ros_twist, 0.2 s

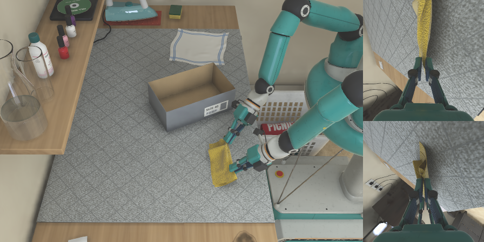R 555 174 69, 54 52 -66, -76 -5 -65, 2. L 546 307 67, 66 -9 -75, -75 -5 -65, 7. Camera 738 1081 1151, 0 -68 -74, -100 0 1

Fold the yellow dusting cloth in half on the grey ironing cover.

right_twist: {linear: {x: -0.099, y: -0.006, z: -0.091}, angular: {x: 0.09, y: -0.32, z: 0.05}}
right_gripper: {position: 0.005}
left_twist: {linear: {x: -0.097, y: -0.006, z: -0.092}, angular: {x: 0.09, y: -0.32, z: 0.07}}
left_gripper: {position: 0.006}
